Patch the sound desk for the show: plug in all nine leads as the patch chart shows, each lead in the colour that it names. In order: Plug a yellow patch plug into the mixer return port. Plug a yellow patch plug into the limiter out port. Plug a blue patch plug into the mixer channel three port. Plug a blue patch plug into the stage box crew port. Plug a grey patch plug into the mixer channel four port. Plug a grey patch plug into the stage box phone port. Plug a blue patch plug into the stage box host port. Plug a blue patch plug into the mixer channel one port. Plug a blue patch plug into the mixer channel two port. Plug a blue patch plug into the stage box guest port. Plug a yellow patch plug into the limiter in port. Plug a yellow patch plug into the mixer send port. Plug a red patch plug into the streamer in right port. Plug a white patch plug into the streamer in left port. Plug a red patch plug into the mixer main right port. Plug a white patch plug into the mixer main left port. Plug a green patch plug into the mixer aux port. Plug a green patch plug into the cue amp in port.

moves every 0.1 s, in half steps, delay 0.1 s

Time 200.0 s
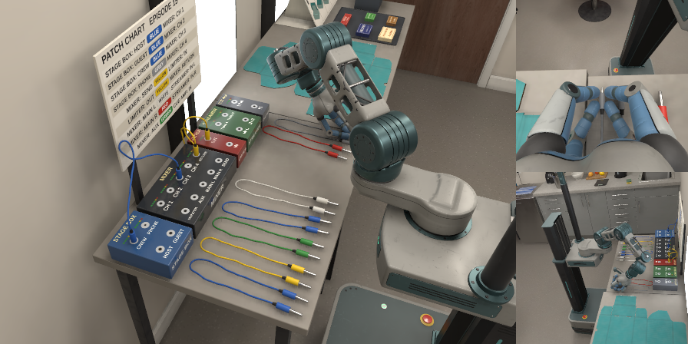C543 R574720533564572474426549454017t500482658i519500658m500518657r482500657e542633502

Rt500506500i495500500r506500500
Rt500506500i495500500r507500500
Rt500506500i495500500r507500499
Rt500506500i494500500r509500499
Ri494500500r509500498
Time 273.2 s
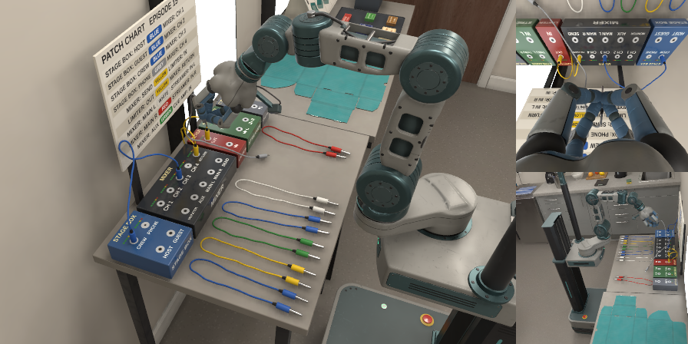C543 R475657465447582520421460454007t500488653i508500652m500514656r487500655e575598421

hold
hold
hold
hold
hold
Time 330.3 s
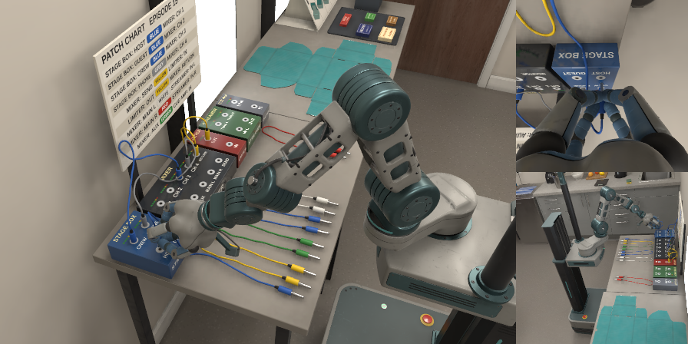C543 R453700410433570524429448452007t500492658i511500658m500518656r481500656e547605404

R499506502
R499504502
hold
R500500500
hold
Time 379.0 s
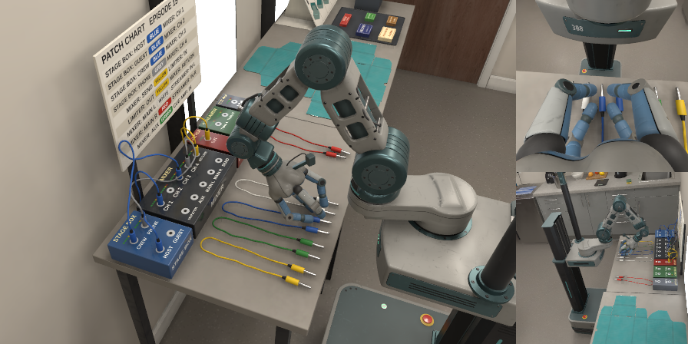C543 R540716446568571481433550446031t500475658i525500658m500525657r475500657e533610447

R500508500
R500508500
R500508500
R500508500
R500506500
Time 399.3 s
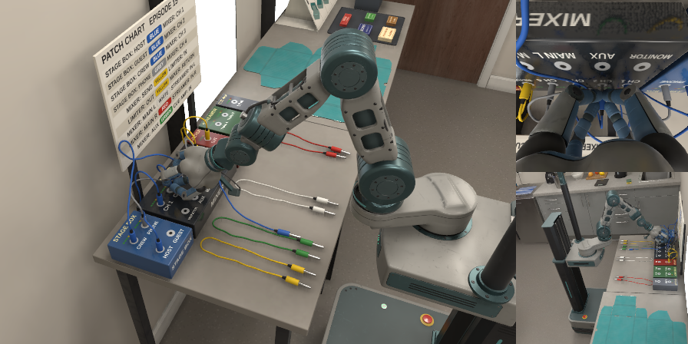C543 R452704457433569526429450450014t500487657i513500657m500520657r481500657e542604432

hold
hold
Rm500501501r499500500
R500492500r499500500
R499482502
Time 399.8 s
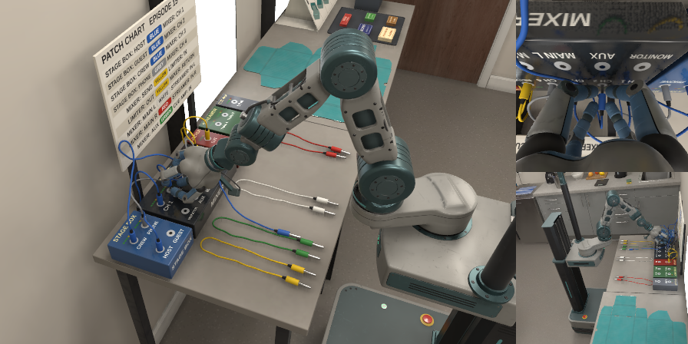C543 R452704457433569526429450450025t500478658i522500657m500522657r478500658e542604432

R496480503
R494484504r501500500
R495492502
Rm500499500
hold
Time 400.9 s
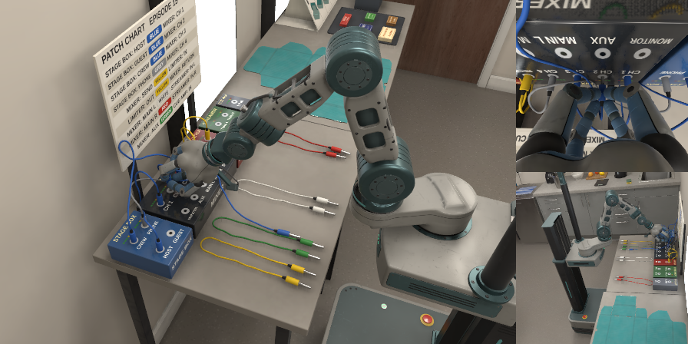C543 R451700458433569526429450450011t500486658i517500658m500516658r484500658e544603432

Rt500504500i496500500
Rt500499500i495500500
Ri494500500
Ri494500499
Rt500504498i495500497m500494497r504500498
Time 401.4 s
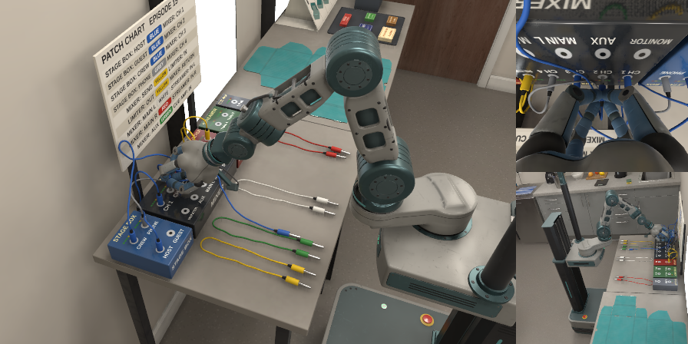C543 R451700458433569526429450450010t500488658i511500659m500517658r483500658e544603432

Rt500508496i490500493m500489494r510500495
Rt500509496i488500492m500487493r512500494
Rt500505498i492500495m500492496r508500496
R500506500t500505498i491500495m500491496r508500496
R500512500t500506497i490500494m500490495r510500495
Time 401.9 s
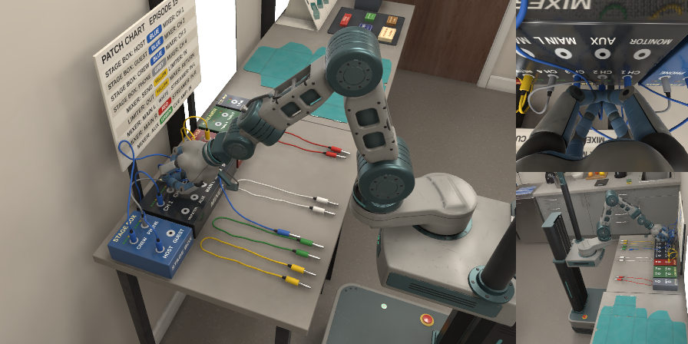C543 R451700458433569526429450450006t500490657i510500657m500515657r484500657e544603432

R500516500t500505498i492500496m500492497r507500497
R499514502
R502512501
R500516500t500504498
R499518502499500497500m500492496
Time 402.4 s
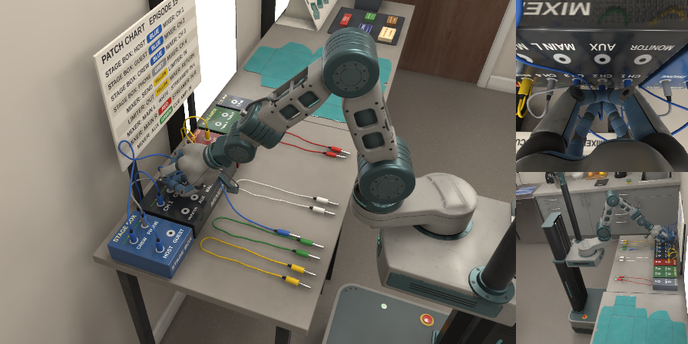C543 R451702458432569526429450450006t500490657i510500657m500515657r484500657e542604432

R501518503
R501518503
R500520500
R500518500
hold
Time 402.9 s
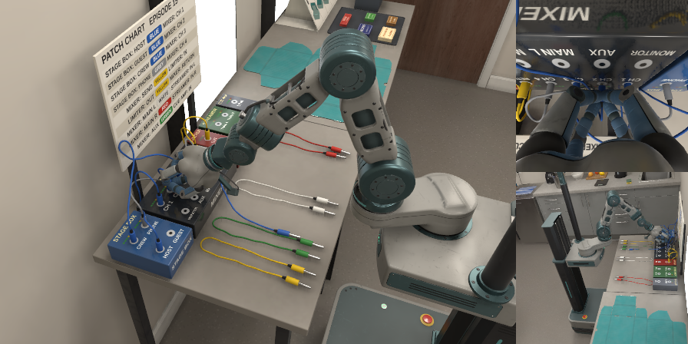C543 R451704458432569526429450450006t500490657i510500657m500515657r484500657e541604432

R501516503
R499518502
R499518502
R502516501
R502518501
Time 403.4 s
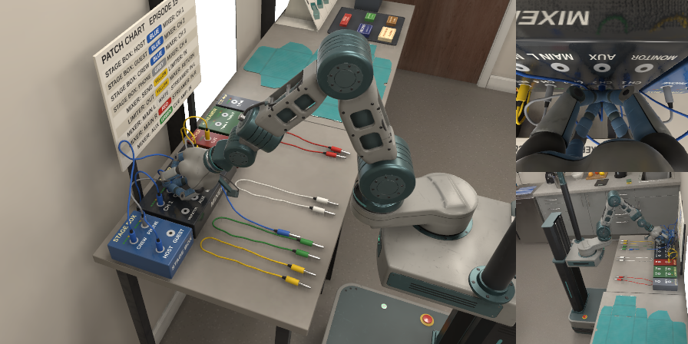C543 R451705458432569526430449450006t500490657i510500657m500515657r484500657e540605432

R500520500
R500522500
hold
R502522501
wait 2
R499516502
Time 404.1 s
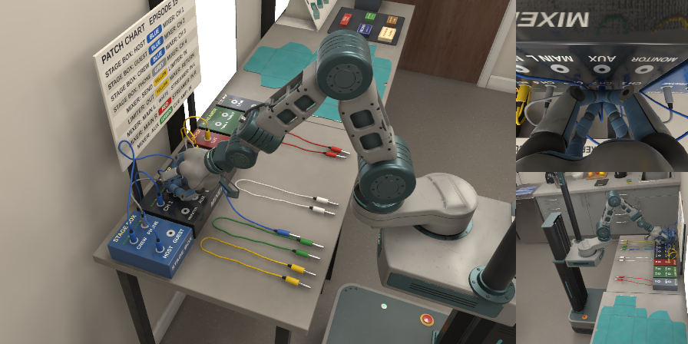C543 R451705458432568526430449450006t500490657i510500657m500515657r484500657e540605432

R499510502
R499506502
R499500502
hold
R499502502500500500500
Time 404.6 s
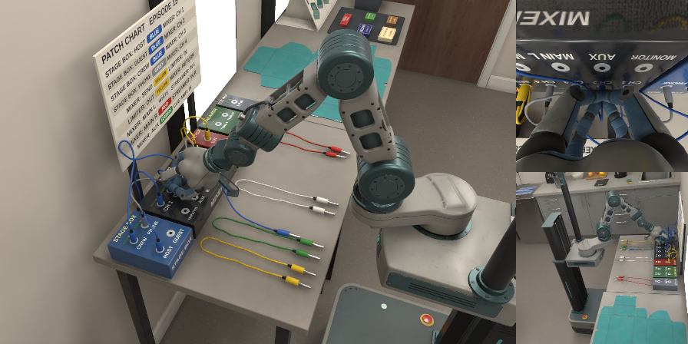C543 R451705458433570526429450450006t500490657i510500657m500515657r485500657e541605432

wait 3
R499500502
R499496502
hold
R499494502
R500492500
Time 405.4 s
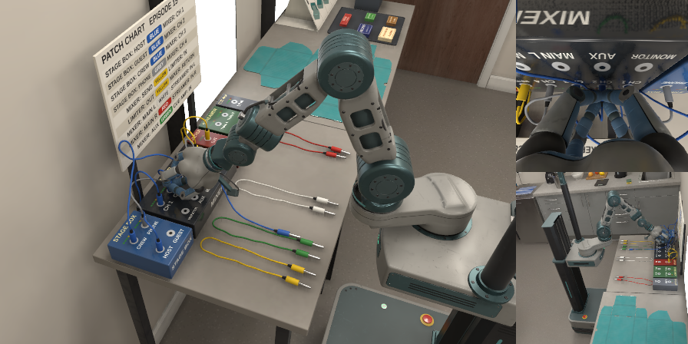C543 R451704458433570526429450450006t500490657i510500657m500515657r485500657e541605432

Rt500505497i491500495m500491495r508500496
Rt500506497i490500495m500490495r509500496
Rt500507497i489500494m500489495r510500495
hold
Rt500507496i488500493m500488494
Rt500507496
Rt500501498i495500496m500494496r505500497
Rt500491500i507500499m500505499r496500499
Rt500484501i515500501m500512501r489500501
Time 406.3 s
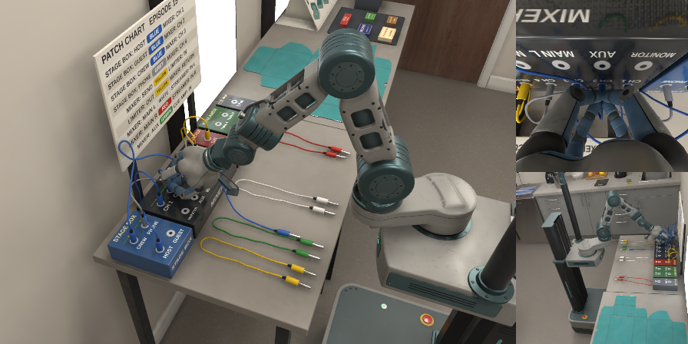C543 R451704458433570526429450450005t500490657i510500657m500514657r485500657e541604432

Ri515500501m500513501r488500501
hold
Rt500497500m500504500r496500500
R502502501r499500500
R502500501m500499500
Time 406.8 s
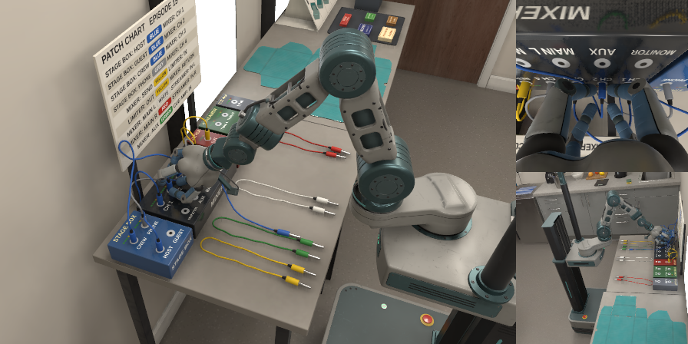C543 R451703458433569526429450450034t500474657i526500657m500527658r473500657e541604432

R504498500
R508494497
R521484492497500496500
R535472487496500494500
R553460481495500491500
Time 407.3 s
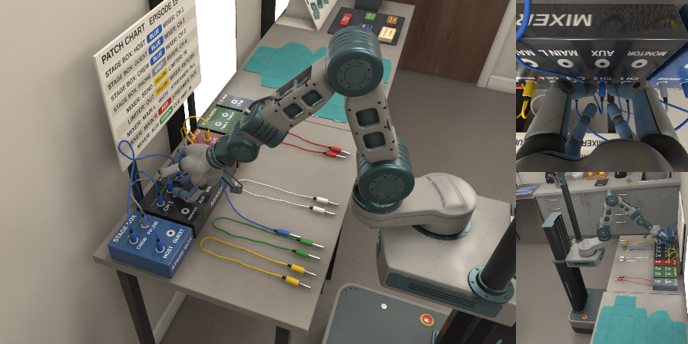C543 R454701457434571525428450451033t500474657i526500657m500526658r473500657e544603432

R563454474494500489500
R563462474493500486500
R559476479491500481500
R551488484490502473500
R547492489488502470500
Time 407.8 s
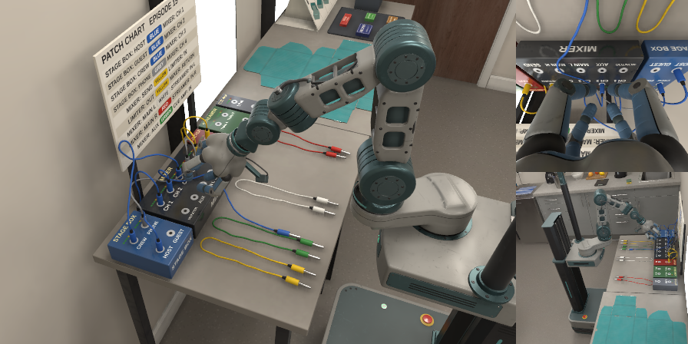C543 R470692451444580521422457454033t500474657i526500657m500526658r473500657e564598429

R546492491487500467500
R547494493487500467500
R546494495487502467500
R546496497487502467500
R544498501488500468500
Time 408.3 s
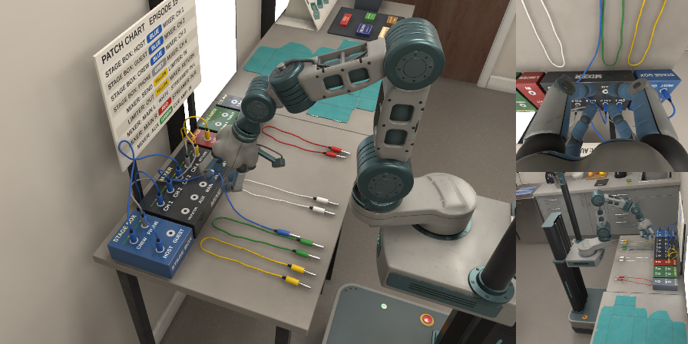C543 R484690449469595511412476459033t500474657i526500657m500526658r473500657e568598430

R542500500488500468500
R542500500487500467500
R540500499487502467500
R540502499487502467500
R541504497487500467500
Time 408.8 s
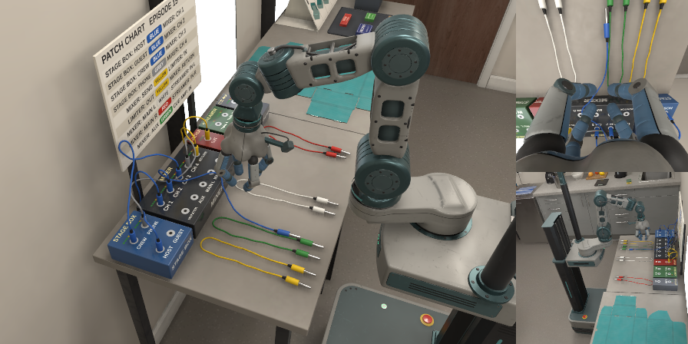C543 R496690448498600501408498461033t500474657i526500657m500526658r473500657e564598434

R541508497486500469500
R540512499486502469500
R540516499486502469500
R540520499487502467500
R540524499486500469500
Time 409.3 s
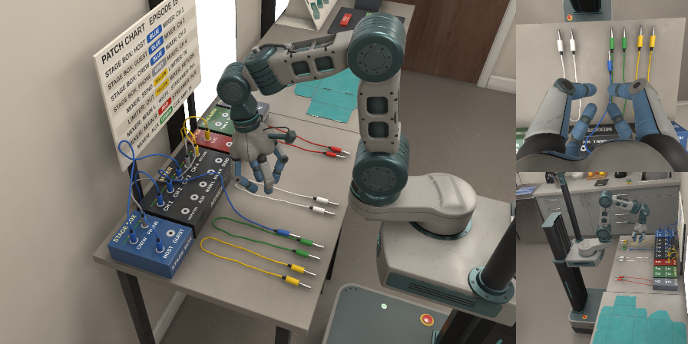C543 R508693447527596488410520461033t500474657i526500657m500526658r473500657e555600439

R538526500488500470500
R538528500488502470500
R536530499488502470500
R529524498490500475500
R521516499492500483500
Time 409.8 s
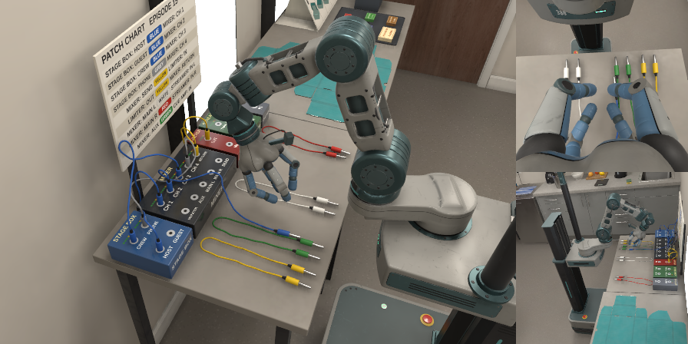C543 R520701446553581477419541458033t500474657i526500657m500526658r473500657e541605446

R512508499
hold
R500500500
hold
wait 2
R500506496499498497500i499500500r501500500
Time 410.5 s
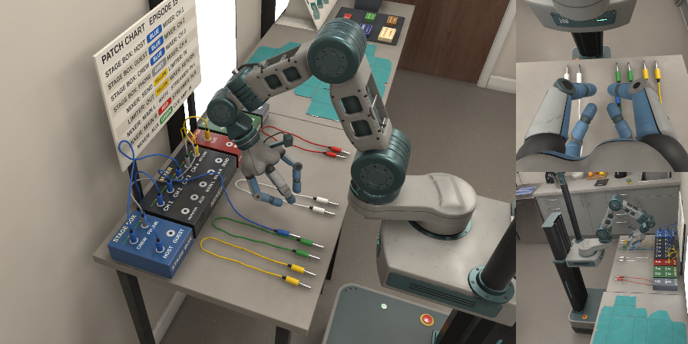C543 R521702446556579475420543457033t500474657i526500657m500526658r473500657e539606447

R499514488498498495500m500499500
R496522480498496495500t500504499i494500498m500494498r505500498
R496524476499496493500t500503500i498500500m500498500r503500500
R497526474497496492500t500503499i496500498m500496498r504500498
R497528474497496492500t500501501i500500501m500500501r501500501
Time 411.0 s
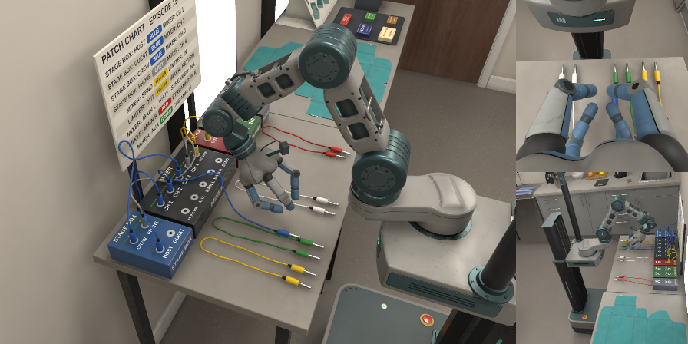C543 R521706443560576476424546455027t500476657i523500657m500523657r476500656e534609446

R498528475497496492500t500502499i497500499m500496499r503500499
R498524475496494494500t500501500i500500501m500500501r500500501
R498520481498496495500t500503499i497500499m500497499r503500499
R497514488499498497500t500498501i502500501m500501501r498500501
R499506493t500502499i496500498m500495498r504500498
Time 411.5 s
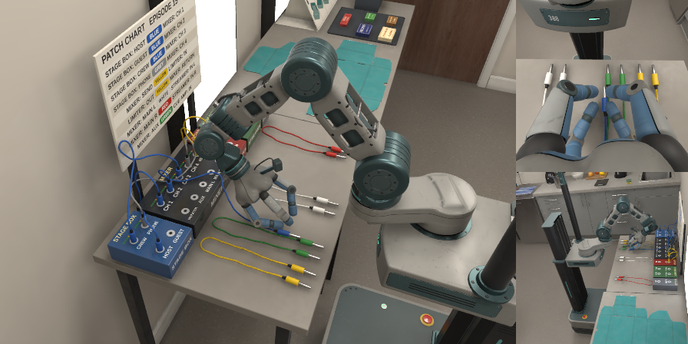C543 R520712436567571477429550450023t500479657i521500657m500521657r479500657e526615444

R501502498t500499501i501500501m500502501r499500501
R502500501500500500500
hold
R500500500
R501504498
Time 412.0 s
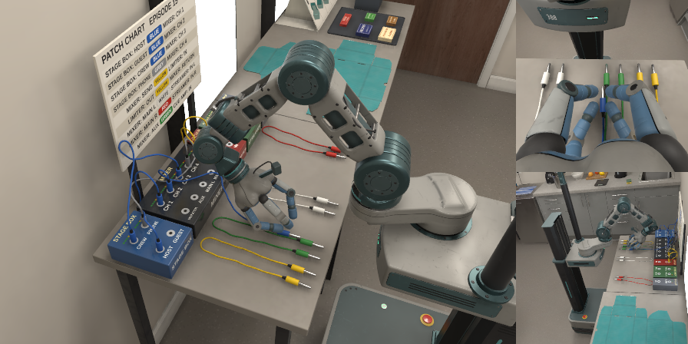C543 R520713435567571477430550450025t500478658i522500657m500522657r478500657e526616443

R501506498t500501500i499500500m500499500r501500500
R504508497500498500500
R504510497
R504510497500498500500
R503510499
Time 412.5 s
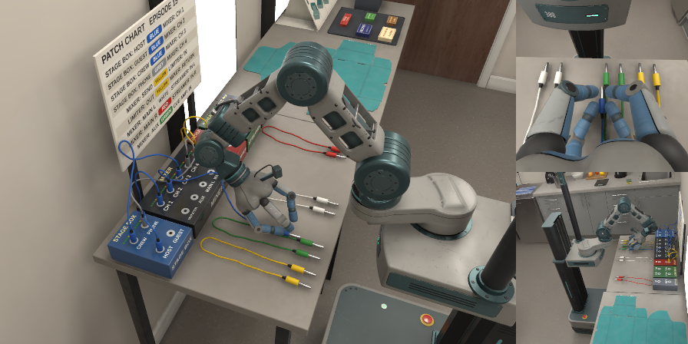C543 R521715435567571478430550449023t500479658i521500657m500521657r479500657e525616443

R501510498
R500510500
R500508500
R500506500
R501504503
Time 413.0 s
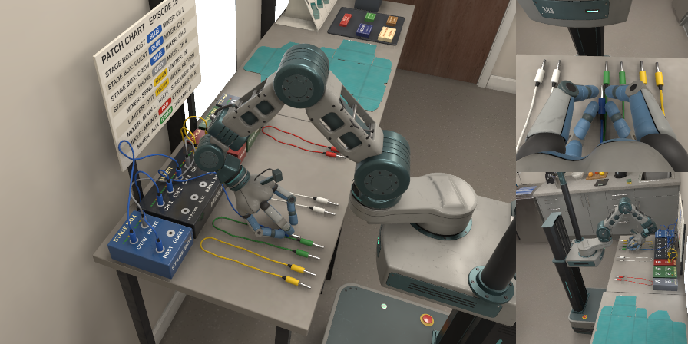C543 R521718434567570478430550449023t500479658i521500657m500521657r479500657e523618443

R502502505
R503500508
R503500508
R505500509
R504500511
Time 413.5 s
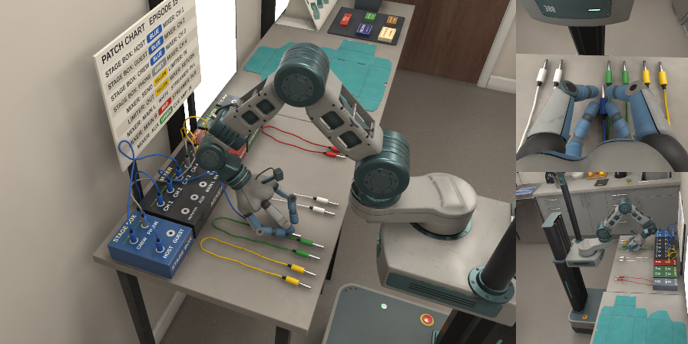C543 R522718436567571478430550449023t500479658i521500657m500521657r479500657e524617444

R504498511
R504500511
R506500511
R505500509t500499500i501500500m500501500r499500500
R502498505
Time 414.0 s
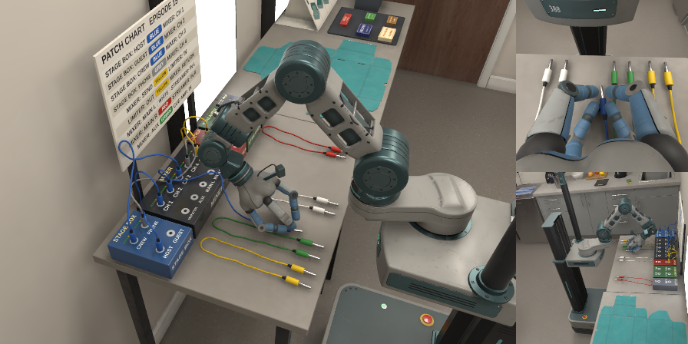C543 R523718439567571478430550449023t500479658i521500657m500521657r479500657e524617446

Rt500498500i503500500m500504500r497500500
R496498503i502500500r498500500
R495496502t500498500i502500500r498500500
R495496502
R496498500
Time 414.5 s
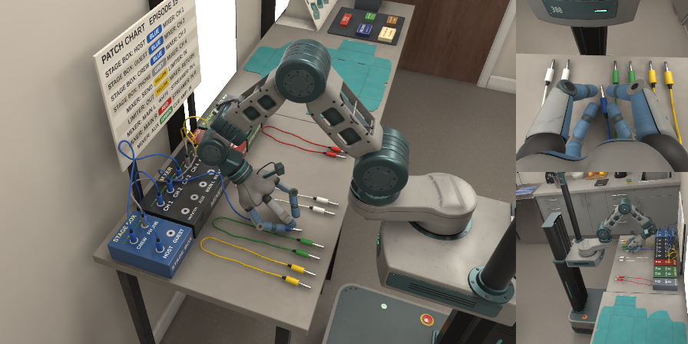C543 R522718440567571478430550449029t500476658i524500657m500524657r476500657e524617446

hold
hold
hold
R499500497500496500500
R495502496500492500500t500501500i499500500m500499500r501500500
